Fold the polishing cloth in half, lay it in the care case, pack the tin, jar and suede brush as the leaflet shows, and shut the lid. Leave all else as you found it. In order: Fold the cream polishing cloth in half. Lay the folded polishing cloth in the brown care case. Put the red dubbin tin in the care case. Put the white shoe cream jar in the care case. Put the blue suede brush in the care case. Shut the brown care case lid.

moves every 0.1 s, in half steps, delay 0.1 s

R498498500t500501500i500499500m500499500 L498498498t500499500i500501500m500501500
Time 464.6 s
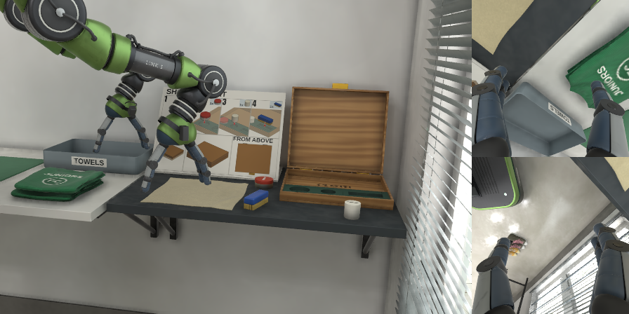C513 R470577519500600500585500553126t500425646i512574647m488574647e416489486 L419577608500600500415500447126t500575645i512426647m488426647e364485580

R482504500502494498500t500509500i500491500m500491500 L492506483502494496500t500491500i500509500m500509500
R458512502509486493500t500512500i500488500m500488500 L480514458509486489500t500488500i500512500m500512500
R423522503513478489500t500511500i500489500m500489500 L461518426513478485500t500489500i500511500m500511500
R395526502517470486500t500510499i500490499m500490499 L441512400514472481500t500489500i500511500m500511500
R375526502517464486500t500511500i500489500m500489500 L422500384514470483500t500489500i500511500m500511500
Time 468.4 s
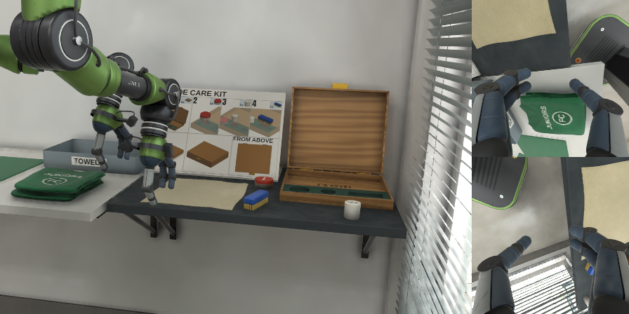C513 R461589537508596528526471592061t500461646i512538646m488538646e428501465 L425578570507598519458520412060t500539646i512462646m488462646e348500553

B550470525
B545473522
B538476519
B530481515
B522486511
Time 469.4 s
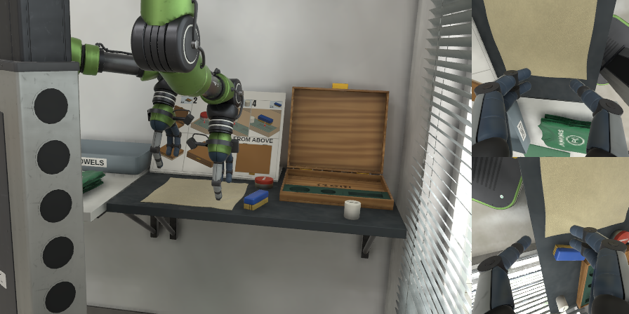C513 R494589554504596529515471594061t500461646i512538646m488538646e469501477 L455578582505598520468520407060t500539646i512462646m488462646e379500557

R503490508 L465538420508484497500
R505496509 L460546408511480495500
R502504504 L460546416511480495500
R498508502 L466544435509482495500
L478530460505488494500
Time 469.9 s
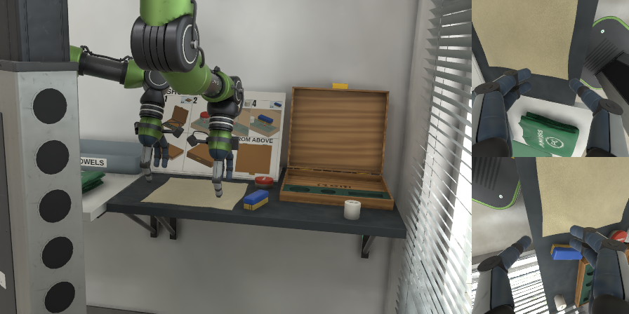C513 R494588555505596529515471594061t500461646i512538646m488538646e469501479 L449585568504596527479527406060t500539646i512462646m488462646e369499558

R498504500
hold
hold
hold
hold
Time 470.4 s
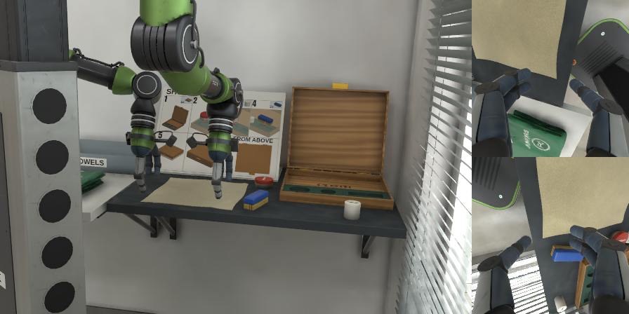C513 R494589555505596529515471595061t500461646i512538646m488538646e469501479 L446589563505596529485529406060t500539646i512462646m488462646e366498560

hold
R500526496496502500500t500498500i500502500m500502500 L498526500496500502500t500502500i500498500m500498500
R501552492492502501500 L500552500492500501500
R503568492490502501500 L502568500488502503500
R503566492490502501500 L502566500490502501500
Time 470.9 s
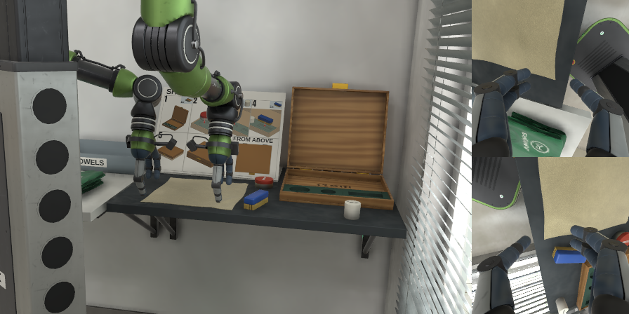C513 R494592555505596527516473595063t500460646i512539646m488539646e470501481 L446592563505596527485528405062t500541646i512461646m488461646e368498560

R503558494 L500558498492500501500
R500548496 L498548498496500500500
R499530494 L498530496
R497514490 L497514490
R494504479 L494504477
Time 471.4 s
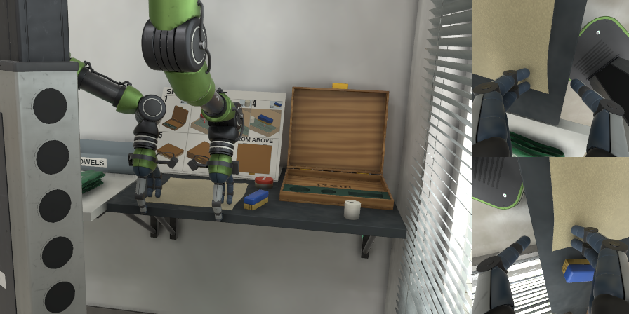C513 R495604554504597522517477596064t500459645i512540646m488540646e472501488 L446604563504597522484522404064t500541646i512460646m488460646e374500559

R493504467 L493504465
R492502459i500498500m500498500 L490502457
R490502453i500496500m500496500 L490502453i500504500m500505500
R491502451i500495500m500495500 L488500453m500507500
R491502451i500494500m500494500 L488500453i500506500
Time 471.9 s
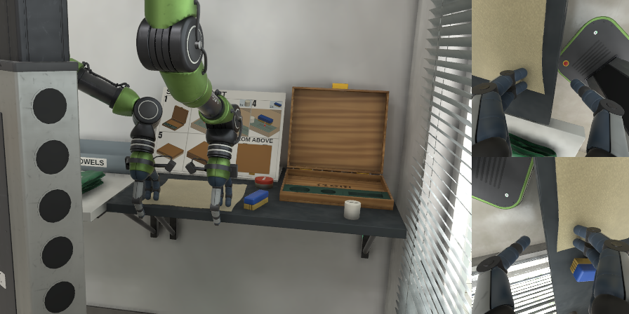C513 R494604549505597523517476596067t500459645i512544646m488544646e471501483 L445604557504597523484523404068t500541646i512457646m488455646e373500561

R490502453m500493500 L488500453m500508500
R492500455i500493500 L490500455i500506500m500508500
R493494467i500493500m500493500 L493494467i500506500m500508500
R496490480500500500500t500502500 L496490482500500500500t500498500m500503500
R498494496512500497500t500504500i500498500m500498500 L498494498512500499500t500494500m500504500
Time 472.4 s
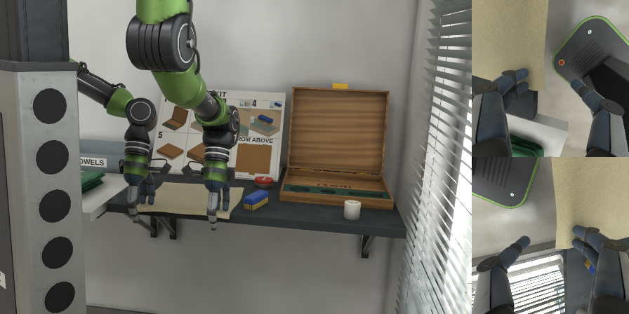C513 R492604541505597523517476596065t500459645i512541646m488541646e468500476 L444604549504597523484523404064t500541646i512460647m488459647e372499564

R501502506527498494500t500510499i500495500m500495500 L501502506526500496500t500497500m500502500
R501510512539498494500t500502500i500498500m500498500 L501508512539500494500t500496500i500504500m500504500
R501512514543500492500t500506499i500493499m500493499 L503512512543500492500t500492498i500508499m500508499
R501512514545500492500t500499500i500499500m500499500 L503512514545500492500t500498500i500501500m500501500
R503512514547500492500 L503512514545500492500t500493499i500504499m500505499
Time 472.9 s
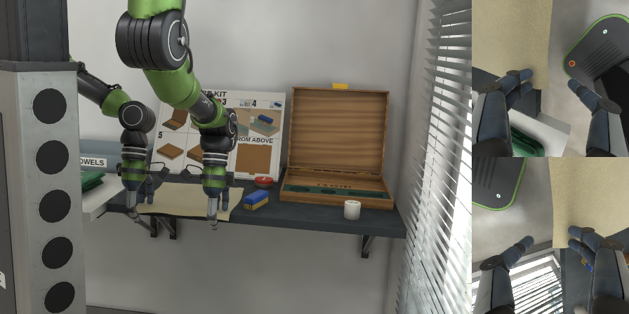C513 R493605542507591540515460590052t500465645i512534646m488535646e465499469 L444605550507591540485541410052t500535645i512467646m488465646e374500567

R503512512547500492500t500499501i500500501m500500501 L503512514545500490500t500501501i500499501m500500501
R503510512545500492500i500500501m500500501 L503510512543500490500
R501508512545500492500t500506499i500495499m500495499 L503510512543500492500t500501501i500500501m500501501
R501508514545500492500t500503500i500496500m500496500 L503508512543500492500t500498500i500503500m500503500
R500506516539500492500t500506499i500495499m500495499 L502506516537500493500t500494499i500504499m500504499
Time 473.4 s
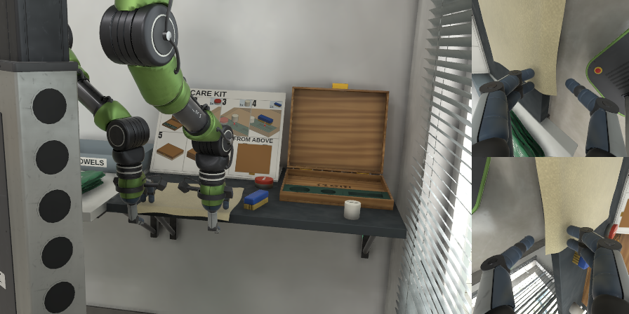C513 R493607546511574567513432572049t500466645i512533647m488533647e460497463 L444607554511573567488568428048t500533646i512467647m488467647e383501566

R504502516529500493500t500512497i500490498m500490498 L502502516529500495500t500496500i500504500m500504500
R503498510516500496500t500502500i500498500m500498500 L501498512t500495499i500504499m500504499
R502496504t500508499i500493499m500493499 L500496504508500499500t500489497i500510498m500510498
R498494498t500499502i500499501m500499501 L498494500t500499500i500501500m500501500
R498492496t500503500i500497500m500497500 L498494496t500493498i500506499m500506499
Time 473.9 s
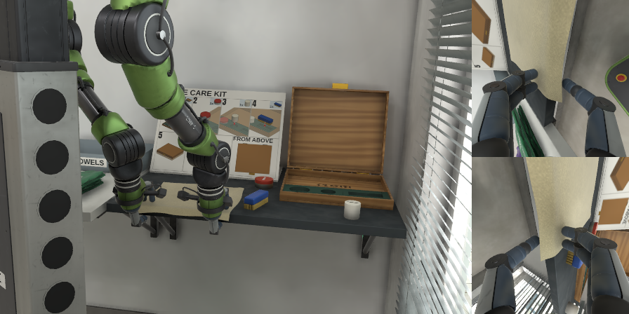C513 R494607549514559580510419558033t500475644i512525646m488525646e458497463 L445607557513559580490581442034t500525644i512474646m488474646e390501562

R497492494t500511497i500491498m500491498 L499492494t500501502i500501501m500501501
R497492494t500503501i500497501m500497501 L499494492t500498500i500502500m500502500
R497494492t500501501i500498501m500498501 L499494492t500491497i500508498m500508498
R499494492t500501500i500499500m500499500 L497494494t500497501i500504501m500504501
R499494492t500512496i500490497m500490497 L497492494
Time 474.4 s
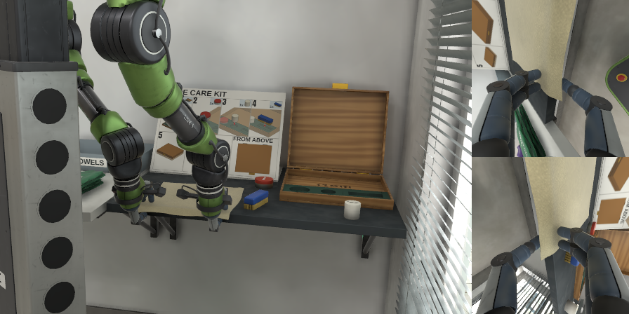C513 R494606547514559580510419558021t500481645i512519646m488520646e457497462 L445606556514559580490581442024t500520644i512479646m488479646e389501562

R499494494t500503501i500496501m500496501 L497494494t500501502i500502501m500502501
R499494494t500500502i500498501m500498501 L499494494t500497501i500504500m500504500
R498494496t500499503i500499502m500499502 L499494494t500496500i500505500m500505500
R498494496t500503501i500496500m500496500 L499494494t500496500i500505500m500505500
R498494496t500505500 L498494496t500495500i500505500m500505500
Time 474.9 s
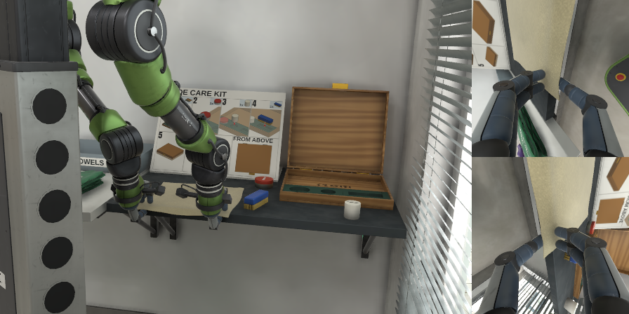C513 R493604546514559580510419558012t500485645i512515646m488515646e456496460 L445604554513559580490581442014t500516645i512485646m488485646e389501563

R499494494t500505500i500495500m500495500 L498494496t500495500i500505500m500505500
R499494494t500505500i500496500m500496500 L498494496t500495500i500505500m500505500
Rt500505500i500496500m500496500 Lt500495500i500505500m500505500
Rt500505500i500495500m500495500 Lt500495500i500505500m500505500
Rt500505500i500495500m500495500 Lt500495500i500505500m500505500
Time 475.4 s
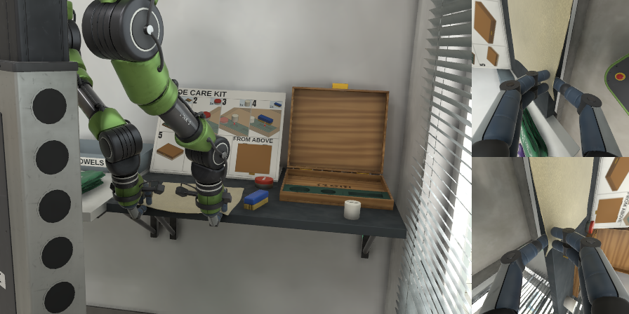C513 R493603545514559580510419558000t500492646i512508647m488509647e454496459 L444603553513559580490581442000t500509645i512492647m488492647e389501563

Rt500506500i500495500m500495500 Lt500495500i500505500m500505500
Rt500503499i500493499m500493499 Lt500494500i500506500m500506500
Rt500507497i500494498m500494498 Lt500491496i500508497m500507497
Rt500518490i500485493m500486493 Lt500480489i500517492m500516492
Rt500527484i500479489m500480489 Lt500471482i500524487m500524487
R500500502t500529481i500477487m500477487 L500502502t500471482i500525487
Rt500528482m500478488
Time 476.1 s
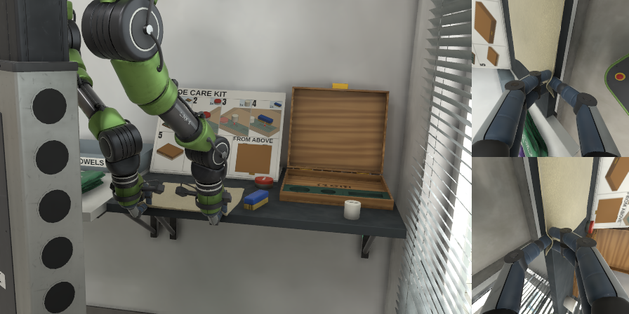C513 R493603545514559580510419558000t500495646i512506648m488505647e454495459 L445603553513559580490581442000t500506646i512494648m488496647e389501563

Rt500527483
hold
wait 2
R498482498486500503500 L498480498486500503500
R499460494473500506500 L498460496471500505500
R499440490465500507500 L497442490465500507500
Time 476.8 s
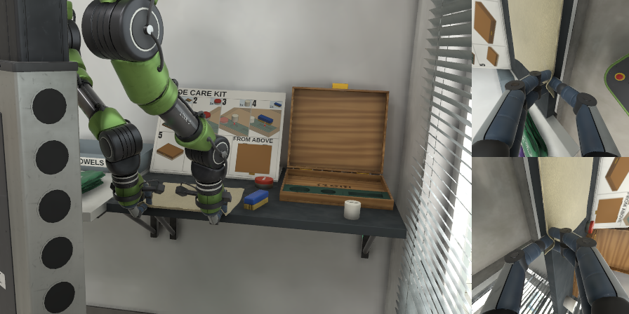C513 R493603545514560579510420559000t500497645i512505647m488505647e455495459 L445603553513560579490580441000t500505646i512495648m488496647e388501563

R498430484465502505500 L496430484465500505500i500524487
R496418476465502505500 L492418475467500505500
R495406469467500505500 L493406469467500505500
R493398465467500505500 L491400465467500505500
R493398465469500505500 L491398463469500505500
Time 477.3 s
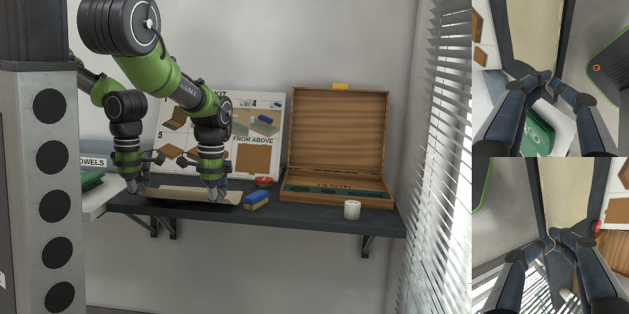C513 R492589541511578562513437577000t500497645i512505647m488505647e454493452 L444589549511578562487562423000t500505646i512495648m488496647e375499572

R493408467471500505500 L493408467473500506500
R494424473476500504500 L495422471477500506500
R498450482484500502500 L496450482
R499474492 L497474492492500501500
hold
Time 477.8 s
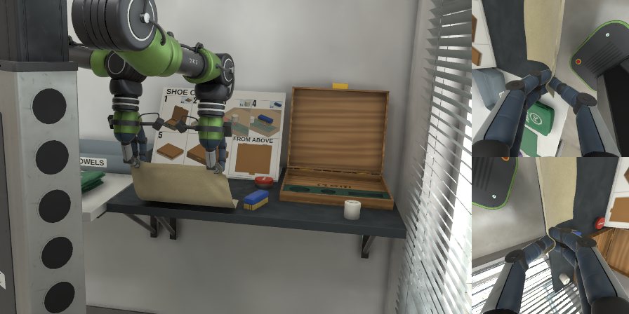C513 R491571534509588546515453587000t500498645i512505647m488505647e454491448 L443571542508589546485546413000t500505646i512495648m488496647e368497575

hold
hold
hold
R504522516494500501500 L504524520494500501500
R509546535486500503500 L508548541488500503500
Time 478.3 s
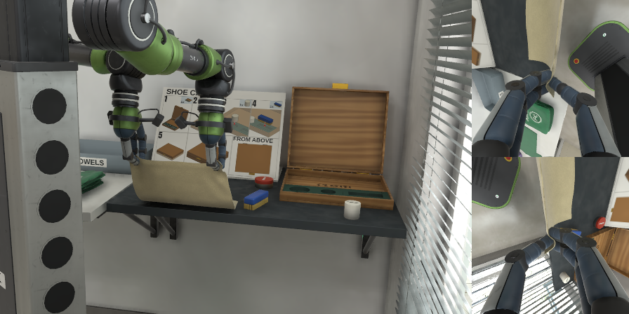C513 R491570534508589545515454588000t500498645i512505647m488505647e454491449 L443570542508589544485545412000t500505646i512495648m488496647e367497575

R513566555480500504500 L512568563480500504500
R516572568476500504500 L515574574476500504500
R517572576473500506500 L517574580474500504500
R519568580471500505500 L516568582474500504500m500523487
R519558578473500506500 L517560580474500504500
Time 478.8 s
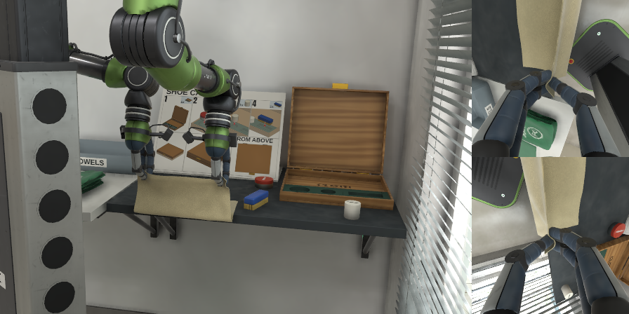C513 R493583544506594533516466593000t500498645i512505647m488505647e464498465 L445582553505595532484533407000t500505646i512495648m488496647e364497566

R517550574476500504500 L513552576476500504500
R516542568480500504500 L514544570480500502500
R514536564480500504500 L510540565482500502500
R513532559482500502500 L511534559484500502500
R511526555484500502500t500524484i500478488 L509530555486500503500t500474483i500523487m500522487
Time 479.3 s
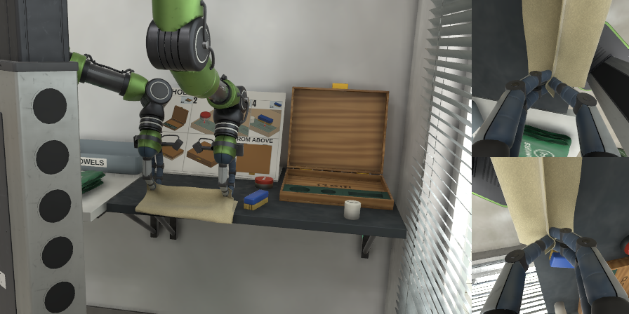C513 R497595560503599515517485597000t500498645i512505647m488505647e474501492 L449594570503599514484514402000t500505646i512495648m488496647e374500557

R508518543t500514491i500488493m500489493 L506520545t500484490i500513492m500512493
R505510533t500492498i500507498m500507498 L503512532496500502500t500506497i500493498m500492498
R504506522t500481500i500515499m500520499 L502506522t500522500i500480500m500484500
R502504518t500474502i500516500m500521501 L502504518t500523501i500479500m500477500
R502502516t500478502i500518501m500519501 L504502518t500520501i500482500m500481500
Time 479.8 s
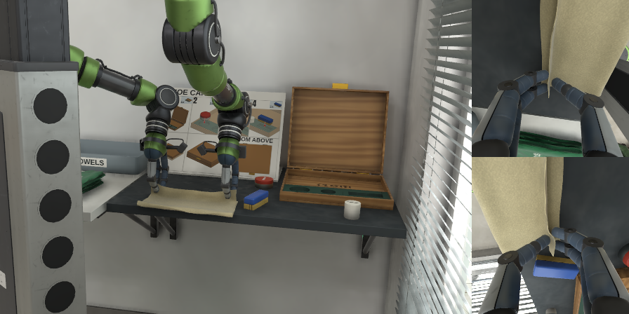C513 R499598568502600509517491598011t500487644i512514646m488515646e478498508 L450598578502600508484508402013t500516645i512485647m488487646e382501557

R502500516t500489501i500511501m500508501 L502500516t500508501i500492500m500489500
R501492508506500499500t500497500i500506500m500503500 L501492508506500501500t500502500i500497500m500496500
R498482498514500497500t500497500i500505500m500503500 L498482498514500499500t500504500i500496500m500495500
R494468475527500494500t500495500i500506500m500506500 L494468475528500497500t500505500i500494500m500494500
R490462453539500494500t500495500 L490460453541500494500t500505500
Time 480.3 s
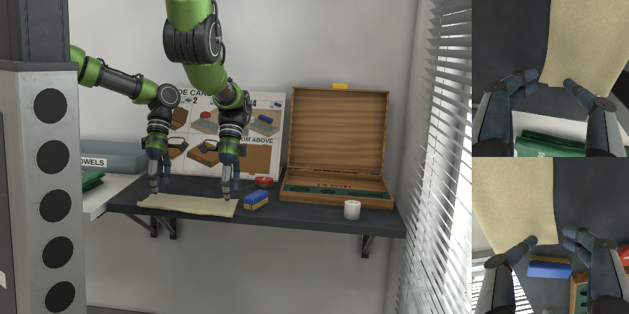C513 R499597571503599513517486598041t500470645i512528647m488528647e479498509 L450597580502599513484513402042t500530645i512471647m488471646e383501558

R486470432549500493500 L486468432549500491500
R483484422555500491500i500502500 L483484420553500489500
R482498418557500489500 L482500414555500489500
R482506416557500489500 L484508414555500489500
R484510416557500489500 L486510414553500489500
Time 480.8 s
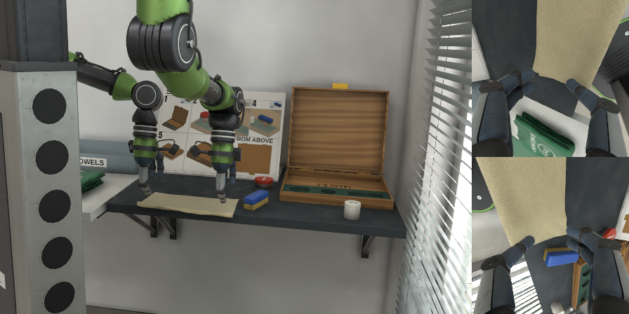C513 R496593558508588547515453587050t500466645i512533647m488533647e468501477 L447593567507587548485548414049t500534645i512467647m488467646e369499562

R483510420555500489500 L486510414549502489500
R485508428549500491500 L485510422543502488500
R489504449533500493500 L487506445529500491500
R493502471
hold
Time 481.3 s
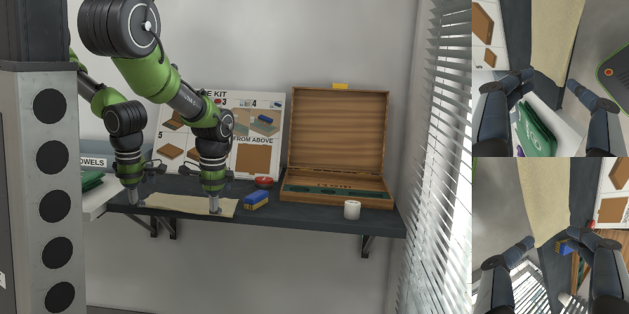C513 R494594544512568572511427567050t500466645i512533647m488533647e454494456 L445594552513567573489574434049t500534645i512467647m488467646e380500569

hold
hold
R500504500502500500500 L500504500500500500500
R502518496506500499500 L502518498506500501500
R505534494510500497500 L505534494512500499500
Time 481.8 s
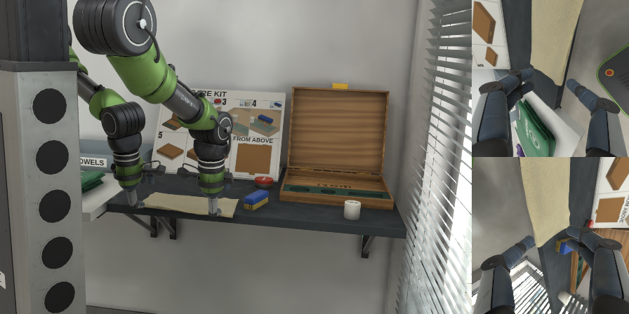C513 R494594544513566574511425565050t500466645i512533647m488533647e452493455 L445594552513567573490574434049t500534645i512467647m488467646e381500569

R505546494512500497500 L505546494514500499500
R503550494512500497500 L503548494512500497500
R502548496510502499500 L500548496510500499500
R500544498508502499500t500501500i500499500m500499500 L500544500506500499500t500499500i500501500
R501530510t500504499i500497499m500497499 L501530510504500498500t500496500i500503500m500503500
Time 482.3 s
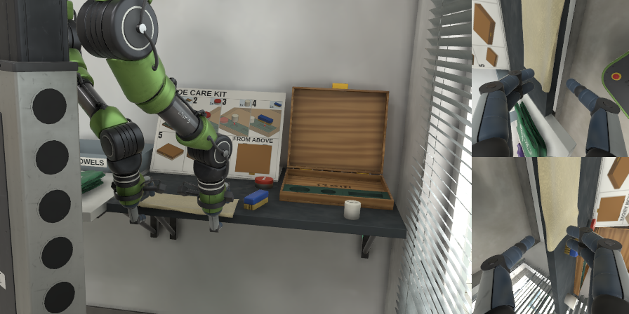C513 R494603543514560579510420560050t500466645i512533647m488533647e452495460 L446602551513560579490580441049t500534645i512467647m488467646e389501562

R504514524t500503500i500497500m500497500 L504514522t500497500
R505502533t500506499i500495499m500495499 L505504533t500494499i500505499m500505499
R505496535t500502500i500498500m500498500 L505498535t500497500i500503500m500503500
R502496524t500504500i500497500m500497500 L502496524t500496499i500504499m500503500
R501494510t500511498i500492499m500492499 L499494510t500490498i500508499m500508499
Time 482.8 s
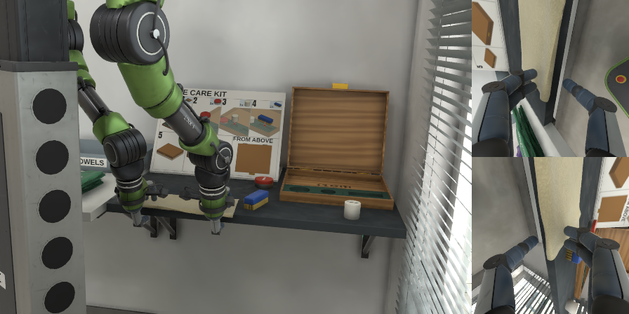C513 R495606548514559580510419558040t500471645i512529646m488529646e456497463 L447606556513559580491581442040t500528645i512472646m488471646e391501561

R500494500t500503501i500496501m500496501 L500494500t500500501i500501500m500501500
R498492496t500504500i500497500m500497500 L498492496t500494499i500505499m500505499
R499492494t500510497i500491498m500491498 L499492494t500500501i500501501m500501501
R499492494t500515495i500488497m500488497 L499492494t500496499i500502500m500502500
R499492494t500500501i500499501m500499501 L499494494t500489497i500508498m500508498
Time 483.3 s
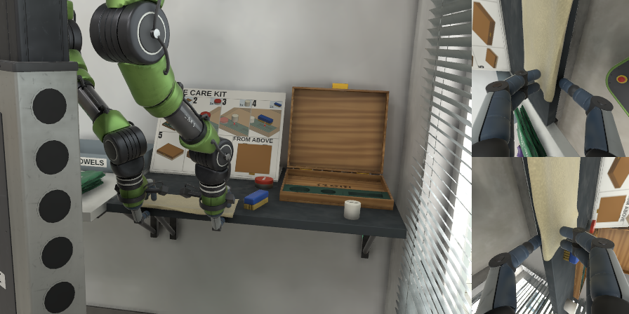C513 R495605548514559580510419558021t500482643i512520645m488520645e457497463 L447605556514559580491581442028t500522645i512477646m488476646e390501562

R497494494t500497502i500501501m500501501 L498494496t500497501i500504501m500504501
R498494496t500499502i500500501m500500501 L498494496t500499502i500503501m500503501
R498496496t500501502i500497501m500497501 L499496494t500500502i500502501m500502501
R498496496t500502501 L497496494t500497500i500505500m500504500
R499496494t500502501i500497501m500497501 Lt500495500m500505500
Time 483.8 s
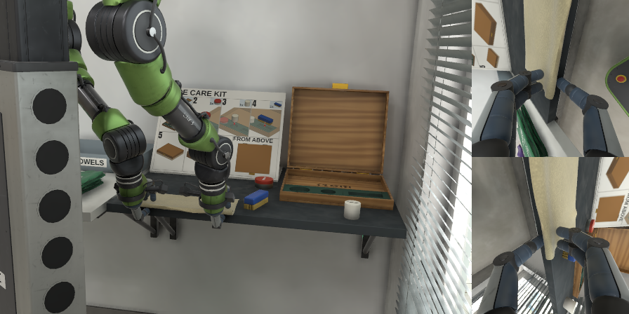C513 R495604547514559580510419558015t500484645i512517646m488517646e455496461 L446604555514559580491581442018t500517645i512482646m488482646e389501562

R499496494t500504500i500495500m500495500 L498496496t500495500i500505500m500504500
Rt500504500i500495500m500495500 L498496496i500505500m500504500
R498496496t500505500i500494500m500494500 L499496494t500495500i500505500m500505500
R498496496t500504500i500495500m500495500 Lt500495500i500505500
Rt500505500i500494500m500494500 L498498496t500495500i500505500m500505500
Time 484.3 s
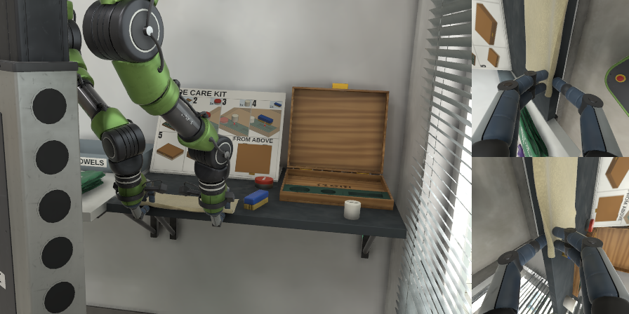C513 R495603546514559580510419558004t500489645i512510647m488511647e454496461 L446603554514559580491581442005t500511645i512489647m488488647e389501562

Rt500505500i500494500m500494500 Lt500495500i500505500m500505500
Rt500505500i500494500m500494500 Lt500495500i500505500m500505500
R498500500t500506500i500493499m500493499 Lt500494500i500506500m500505500
Rt500507497i500493497m500493497 Lt500494499i500507499m500506499
Rt500519490i500484492m500484492 Lt500498499i500507499m500507499
Rt500527484i500477488m500477488 Li500504498m500508499
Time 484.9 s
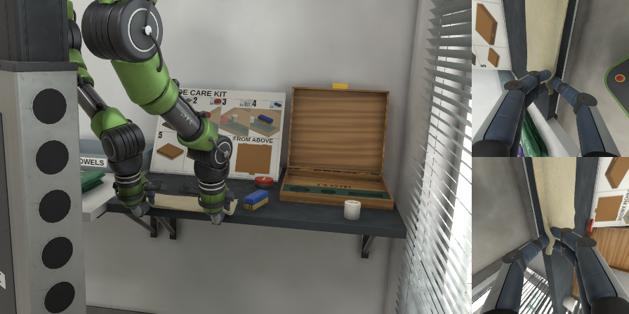C513 R495603546514559580510419558000t500492647i512507648m488507648e454496460 L446603554514559580491581442000t500507647i512493648m488492648e389501562

Rt500529482i500475487m500475487 Lt500485492i500512494m500510495
Lt500474486i500518490m500516491
Lt500468481i500523487m500521487
hold
hold
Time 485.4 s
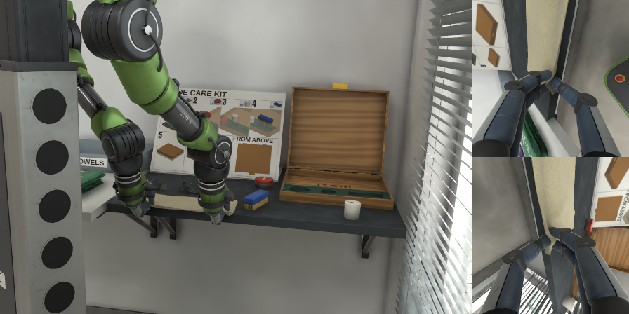C513 R495603546514558580510419558000t500494646i512505648m488507648e454496460 L446603554514559580491581442000t500506647i512494648m488495647e389501562

R498482498494498501500 L498482500492500501500t500471482
R498464496486500503500 L498464500486500503500
R498448498482500502500 L498448502484500504500
R502438502484500502500 L498438504484500504500
R501426508484500502500 L499426508484500504500
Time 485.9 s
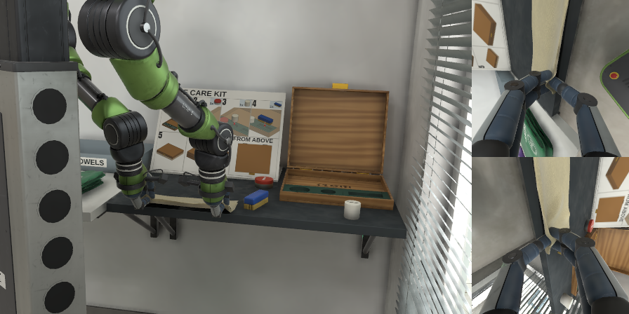C513 R494597545513564576511423563000t500494646i512504647m488507648e453495457 L447597553513565575490576436000t500506646i512494647m488495647e385501566

R503412512482500502500 L499414512482500502500
R502400516482500502500 L501404514482500502500
R502396516482500502500 L500398516484500502500
R504394516482500502500 L500396518484500504500
R504396516482500502500 L500398518484500504500
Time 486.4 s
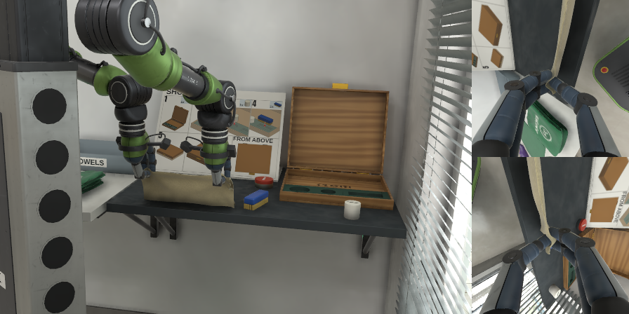C513 R495579547512573567512432572000t500494646i512504647m488506648e454493452 L447579555512574566488567427000t500506646i512495647m488495647e373499572

R505408514484500502500 L500410516486500503500
R503426512488502503500 L501428512490500503500
R503454508 L499456508
R502476504 L500478504
R502490502498500500500
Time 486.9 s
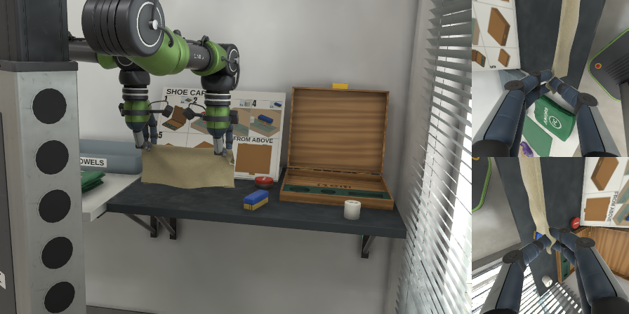C513 R495564550511580560514439578000t500494646i512504647m488506648e456494453 L447564558510580559487560421000t500506646i512495647m488495647e365497572

hold
hold
hold
hold
hold
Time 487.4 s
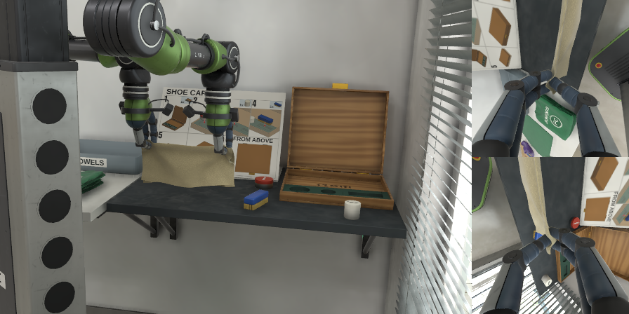C513 R495563550510580559514440579000t500494646i512504647m488506648e457494453 L447563558510580559487560421000t500506646i512495647m488495647e365497572

hold
hold
hold
hold
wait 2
B501501500
